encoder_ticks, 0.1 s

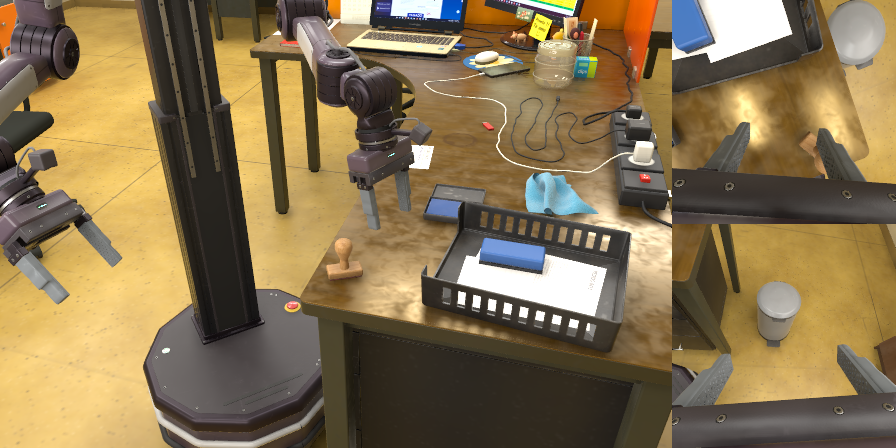R joints -9 4 34 90 -69 -36 -20, 449 -294 911, 56 41 -72, 74 -64 21, 110. L joints -4 -1 -12 90 28 -74 3, 462 189 870, 20 6 -98, 31 -95 1, 70. Torso joints 917. Camera 1209 -262 1403, -76 36 -54, 45 89 -4
1942,2097,2439,3075,1265,1640,1823,110,2003,2038,1912,3075,2361,1206,2078,70,917

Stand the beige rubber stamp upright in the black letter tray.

1942,2097,2439,3075,1265,1640,1823,110,1982,2038,1879,3091,2325,1213,2045,70,917
